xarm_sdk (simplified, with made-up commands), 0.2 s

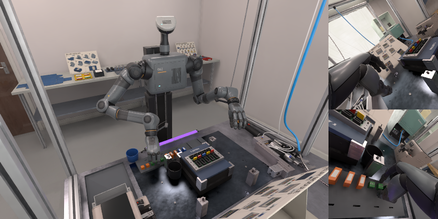R 489 -246 32, 0 0 -100, 96 -28 0, 11, tips 16 27 123, 25 66 125, 6 44 75, -13 40 67. L 549 205 163, 42 -20 -88, -81 35 -47, 55, tips 17 -11 124, 27 -82 125, 6 -83 125, -16 -84 121. Base. Camera 1126 -445 692, -82 33 -47, 38 92 -3
right.set_servo_cartesian([489.4, -245.9, 32.1, 179.7, 0.1, 74.0])
right.set_gripper_position(99)
right.move_thumb(16.5, 27.3, 123.1)
right.move_index(25.2, 65.8, 124.9)
right.move_middle(5.6, 44.1, 74.6)
right.move_ring(-13.1, 40.3, 66.6)
left.set_servo_cartesian([549.3, 204.5, 163.1, -152.1, -1.0, -113.7])
left.set_gripper_position(488)
left.move_thumb(16.9, -11.1, 123.9)
left.move_index(26.8, -82.4, 124.8)
left.move_middle(5.6, -83.0, 124.6)
left.move_ring(-15.9, -83.5, 121.1)
base.move(0.0, 0.0, 0.0)

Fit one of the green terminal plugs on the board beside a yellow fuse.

right.set_servo_cartesian([489.7, -245.9, 30.1, 179.7, 0.1, 74.1])
right.set_gripper_position(101)
right.move_thumb(16.6, 27.0, 123.1)
right.move_index(24.9, 66.0, 124.9)
right.move_middle(5.6, 44.1, 74.7)
right.move_ring(-13.2, 40.4, 66.1)
left.set_servo_cartesian([549.1, 204.7, 163.1, -152.1, -1.0, -113.7])
left.set_gripper_position(489)
left.move_thumb(17.0, -10.9, 123.9)
left.move_index(26.6, -83.3, 124.8)
left.move_middle(5.6, -82.7, 124.7)
left.move_ring(-16.3, -83.9, 121.1)
